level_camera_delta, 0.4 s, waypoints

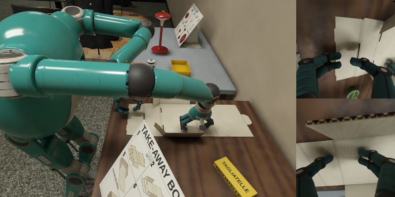R 232 624 581, -1 98 21, -100 -1 1, 58, tips 0 -38 137, 12 37 137, -12 38 138. L -49 599 645, 33 94 1, 94 -33 3, 18, tips 0 18 129, 12 -17 131, -12 -16 130. Base. Camera 637, 3 63 78, 100 -5 0

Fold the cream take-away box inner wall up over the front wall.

R497514500501500500508t500500500i500513505m500500500 L486536500500500510501t500500500i500500500m500500500 B500500500
